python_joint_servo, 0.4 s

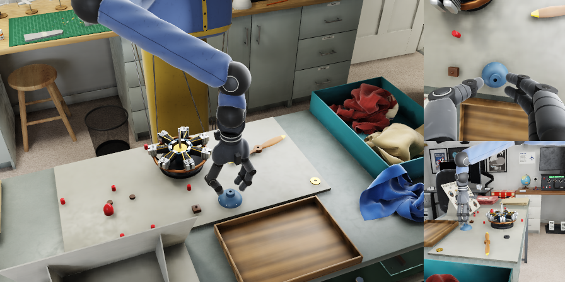R joints 99 21 -118 76 -68 14 51, 909 -133 74, 0 0 -100, -9 100 0, 44, tips 0 -34 176, 15 33 178, -15 33 178. Torso joints 730. Base. Camera 1807 -509 1014, -74 26 -62, 35 94 -1
arm.servo_j([1.724, 0.362, -2.054, 1.327, -1.185, 0.236, 0.890])
arm.gripper.move(0.044)
arm.move_thumb(0.000, -0.034, 0.176)
arm.move_index(0.015, 0.033, 0.178)
arm.move_middle(-0.015, 0.033, 0.178)
torso.move(0.730)
base.move(0.000, 0.000, 0.000)

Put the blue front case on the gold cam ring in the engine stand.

arm.servo_j([1.700, 0.359, -2.056, 1.316, -1.171, 0.219, 0.887])
arm.gripper.move(0.021)
arm.move_thumb(0.000, -0.023, 0.176)
arm.move_index(0.015, 0.021, 0.178)
arm.move_middle(-0.015, 0.021, 0.178)
